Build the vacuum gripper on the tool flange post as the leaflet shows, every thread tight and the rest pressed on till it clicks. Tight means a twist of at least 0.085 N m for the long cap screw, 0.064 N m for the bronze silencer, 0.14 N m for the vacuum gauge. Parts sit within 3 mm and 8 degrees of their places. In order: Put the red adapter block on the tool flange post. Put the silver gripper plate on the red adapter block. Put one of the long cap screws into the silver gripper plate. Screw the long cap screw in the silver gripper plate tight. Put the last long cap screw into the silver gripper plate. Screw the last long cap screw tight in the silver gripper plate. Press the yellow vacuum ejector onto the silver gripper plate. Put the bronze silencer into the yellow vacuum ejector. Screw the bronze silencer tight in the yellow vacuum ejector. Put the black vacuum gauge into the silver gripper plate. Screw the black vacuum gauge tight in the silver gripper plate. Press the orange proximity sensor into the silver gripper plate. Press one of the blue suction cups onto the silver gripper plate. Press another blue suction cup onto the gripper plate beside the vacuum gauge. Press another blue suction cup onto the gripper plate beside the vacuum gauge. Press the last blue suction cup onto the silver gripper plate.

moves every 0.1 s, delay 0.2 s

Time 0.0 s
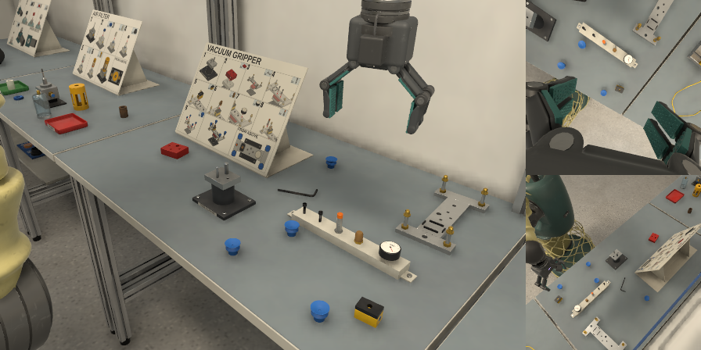C528 R540562406500600500587500450112e439458360

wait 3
Re502494502
R500501500e504490503
Re505488502
Re505488503
Re505486503
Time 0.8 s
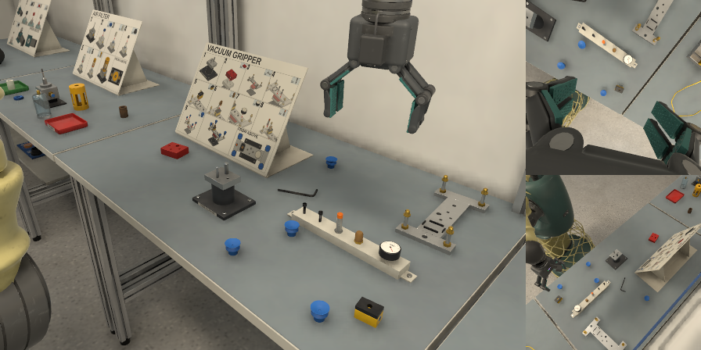C528 R541562406500600500587500450112e440456361

Re506484504
Re507483504
Re508483504
Re508483505
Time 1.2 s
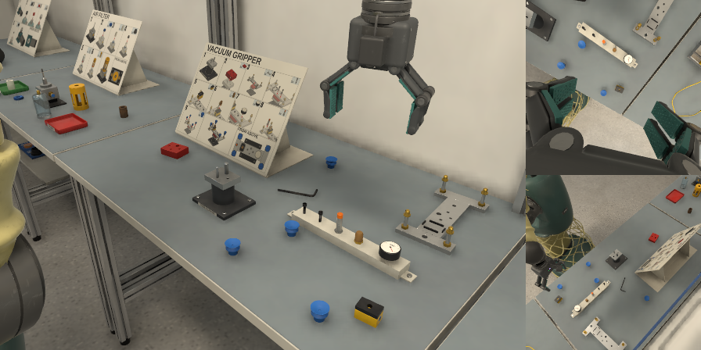C528 R541562406500600500587500450112e443450362

Re508483505
Re508483504
Re509483504
Re509483505
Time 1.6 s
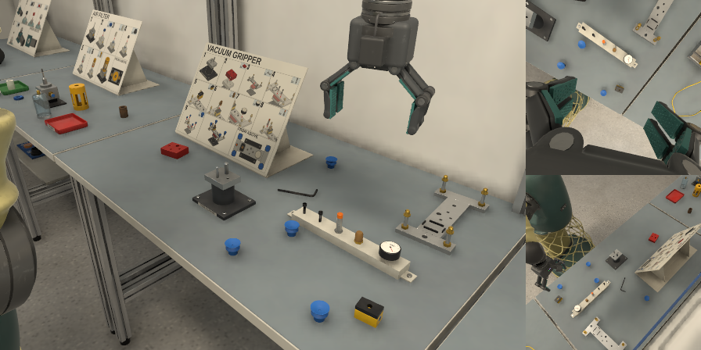C528 R541562406500600500587500450112e446442364

Re509483506
R499499500e509483505
Re508486504
Re507489503
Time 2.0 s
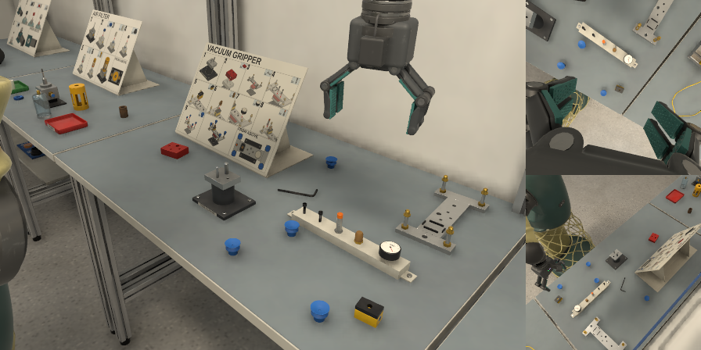C528 R541562406500600500587500450112e451435367

Re505492502
hold
R499498500e501496501
hold
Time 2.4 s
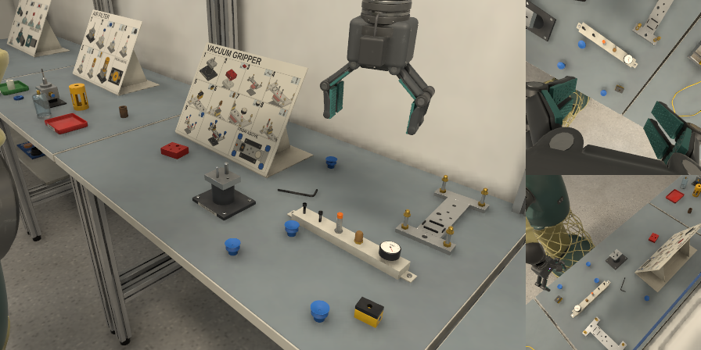C528 R541562406500600500587500450112e454430368

hold
hold
hold
R499503502
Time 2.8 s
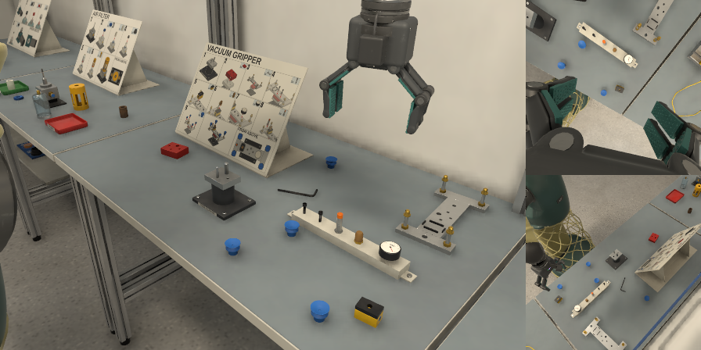C528 R540562406500600500587500450112e454429369

R497507504
R493512510
R488515517
R481516525
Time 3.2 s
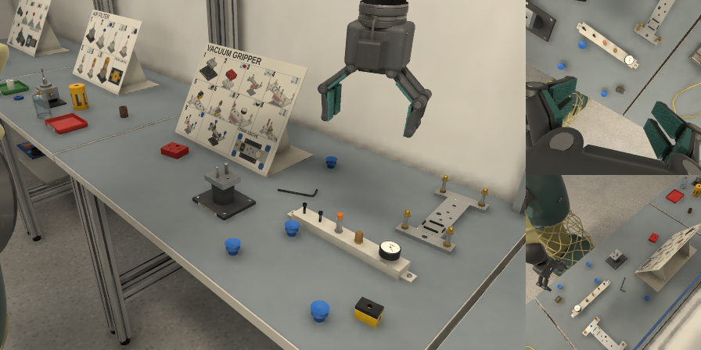C528 R540564408500600500587500450112e455429369

R475516532
R469517540500501500500
R466517545
R464516546e481509530
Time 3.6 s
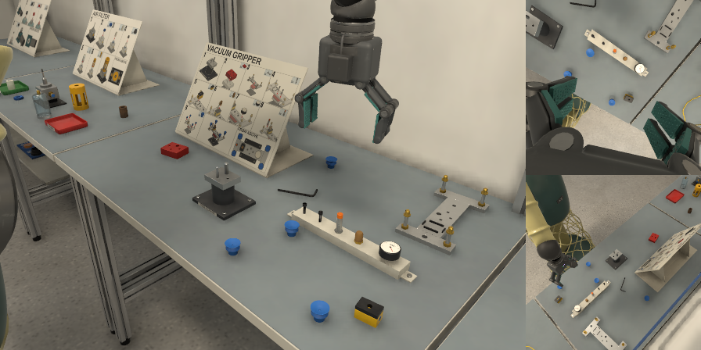C528 R531572420500600500586500450112e453432377

R464514546e480510530
R464513547501501500500e480511528
R464513548e480512527
R464513548e480513527
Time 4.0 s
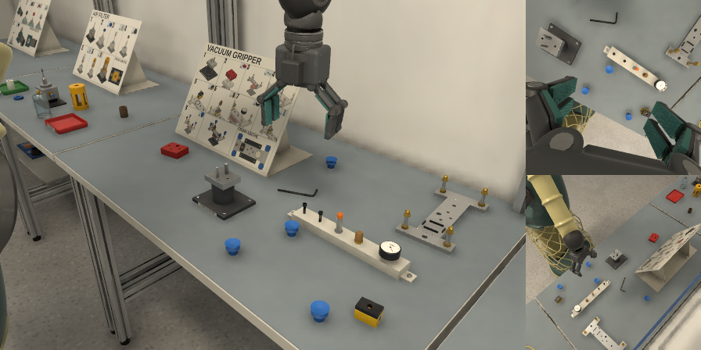C528 R515579440500600499586499449112e445436392

R464512548501501501500e483513524
R464511548e493510516
R463511547501501500500e503507510
R464511546e509507510
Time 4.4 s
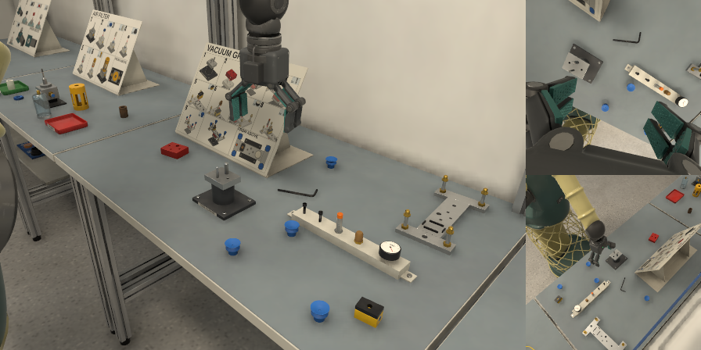C528 R499585462500600499585499447112e435442404

R464512547e506511515
R464512548501501501500e505514517
R464512548e509515517
R464511548e512516517
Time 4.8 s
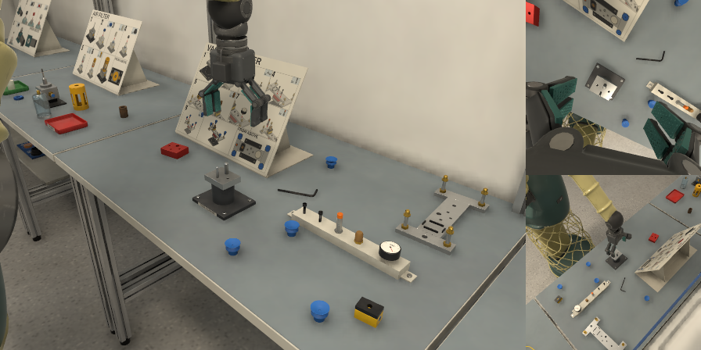C528 R482590482501600499585499447112e435447411

R464511547501501500500e511517519
R464513547e511521521
R465516547e511524523
R466518547501501501500e512528525
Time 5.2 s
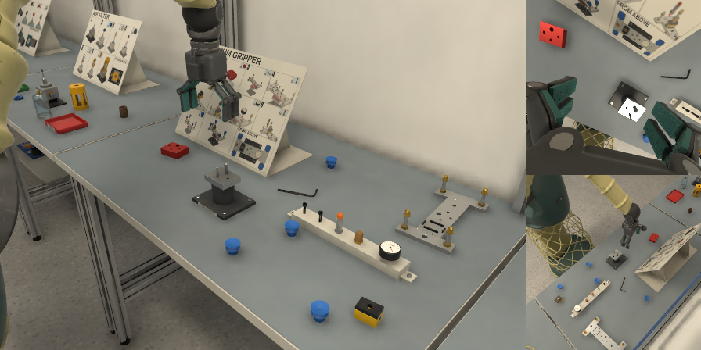C528 R466596503501600499584499445112e438454420

R467518547e512531526
R466520546501501500500e512535527
R466522545e511538527
R470524541e508539526
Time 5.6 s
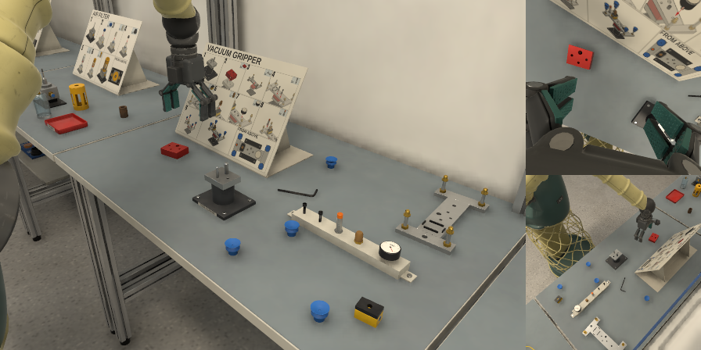C528 R451604524500600499583499444112e442467431

R475527535e508540524
R482529528e509538521
R488529520e510533516
R494525512502501500500e508524511
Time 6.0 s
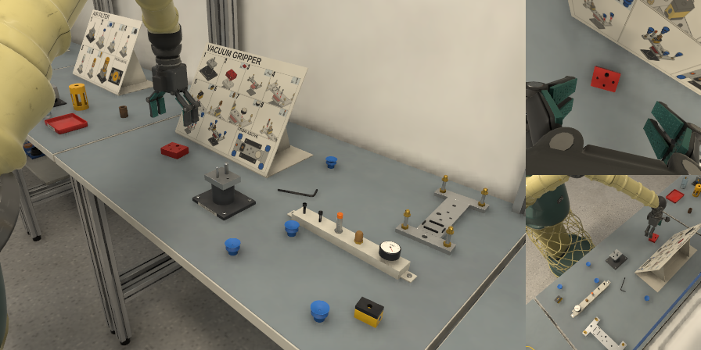C528 R438616541500600499583499444112e445485443

R498521505
R500514501
R501508500
R501504500
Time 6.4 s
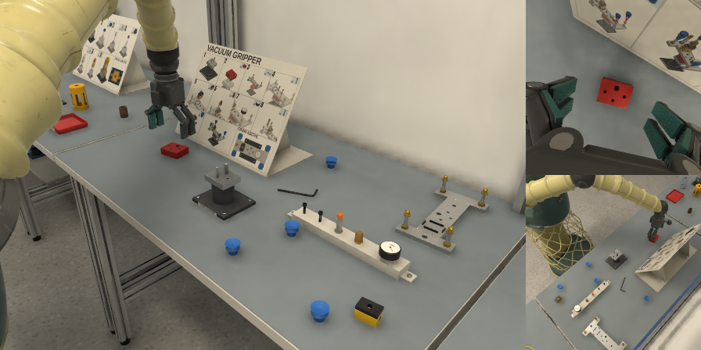C528 R435626545500600500582500443112e448497449

hold
R500500500
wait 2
R500503499500499500480
R501507498
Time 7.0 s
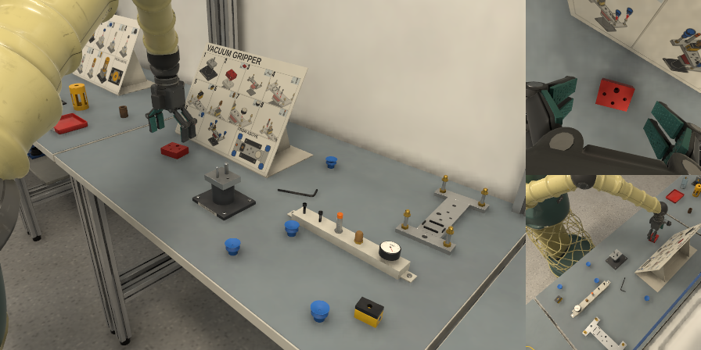C528 R435628545500600500582500443112e448498450

R501513499
R501517500
R500517500500499500500
R500515499
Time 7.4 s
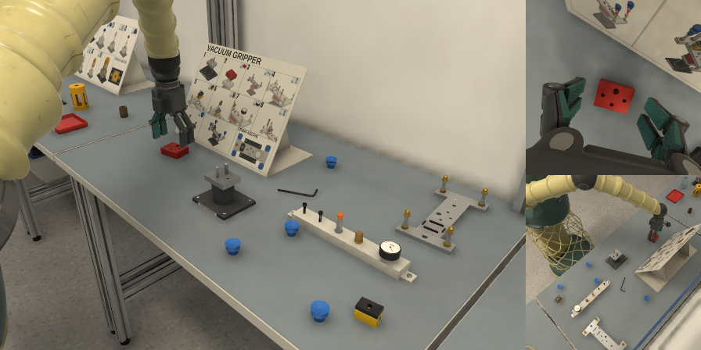C528 R435631545500600500583500444092e448500451

R500509499500500500500
R500505500
hold
R499501499
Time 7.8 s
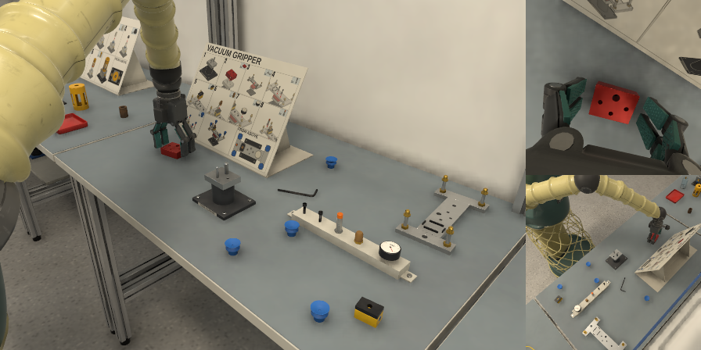C528 R435638545500600500583500445092e448504452

hold
hold
hold
R500500500500500500460
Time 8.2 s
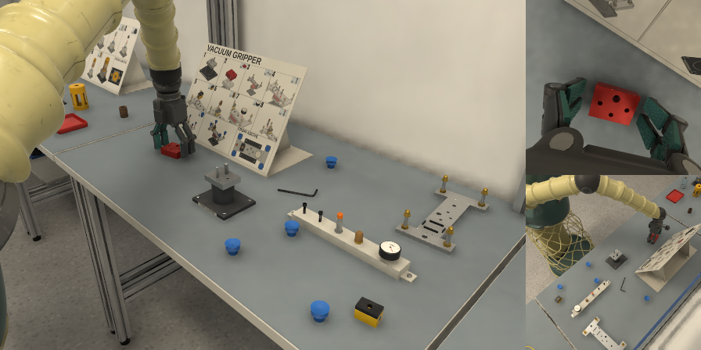C528 R435638545500600500583500445092e448504452

R500500500500500500460
R500500500500500500460
R500500500500500500460
R500500500500500500490
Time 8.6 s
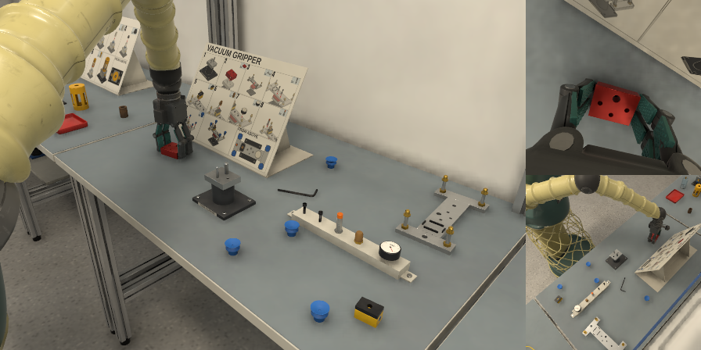C528 R435638545500600500583500445063e448504452

R500500500500500500490
R500498500500500500490
R500494499
R500487497
R503479495500501500500
R508472488500502500500
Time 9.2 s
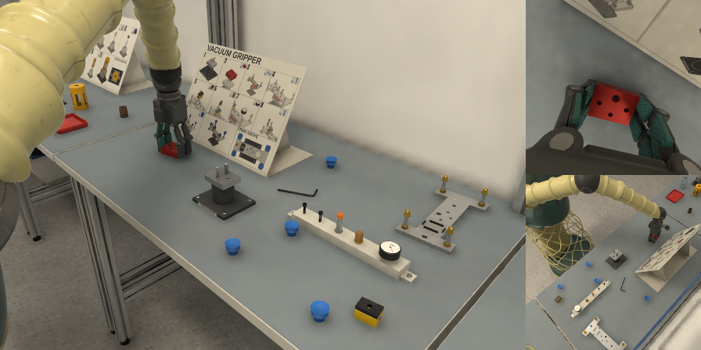C528 R435637545500600500583500445064e448504452

R514470479500502500500
R519469469500503500500e517463477
R523471460499504500500e520460472
R527474455499504500500e518460470
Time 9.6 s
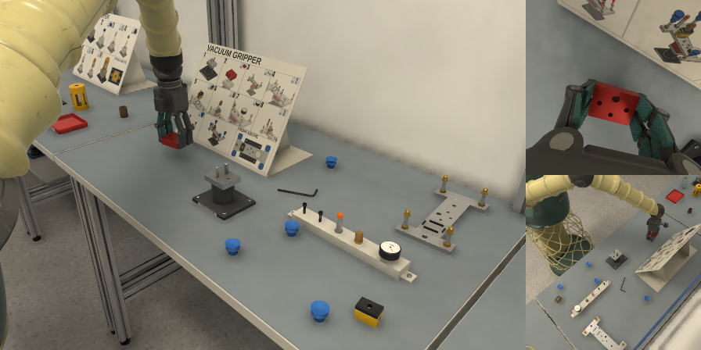C528 R439627539500600501582500443064e450492447

R528478452499505500500
R529481452499506500500
R530482453499505500500
R530485453499505500500
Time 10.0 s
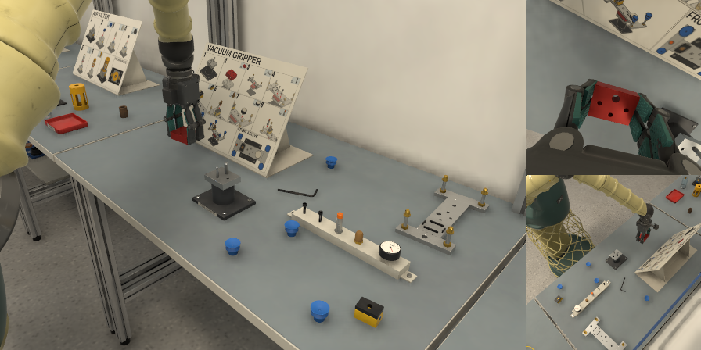C528 R450616520500600501578500438064e458474433

R530488452499505500500
R529491454499505500500e519479469
R527493457499504500500
R524496461499503500500
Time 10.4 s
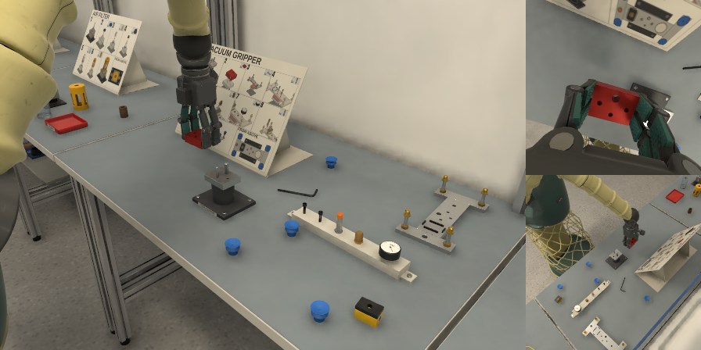C528 R463609499500600501573500432064e464461419

R520498467499502500500
R516501476499502500500
R510507485
R505510492
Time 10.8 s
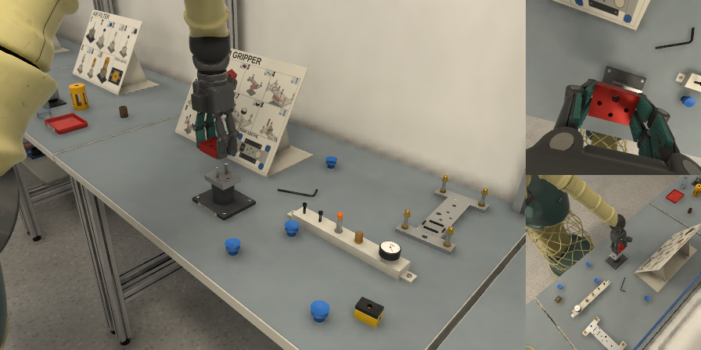C528 R474607482500600501569501428064e471455408

R501508497
R499504500
hold
hold
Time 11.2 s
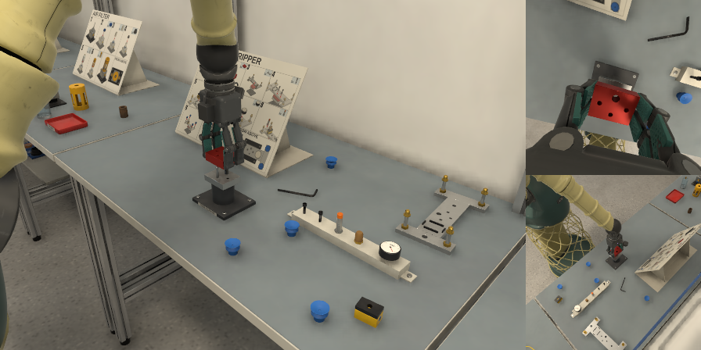C528 R477611477500600500569500427064e473455407

hold
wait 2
R498500499
R498501498500499500500
R498502498
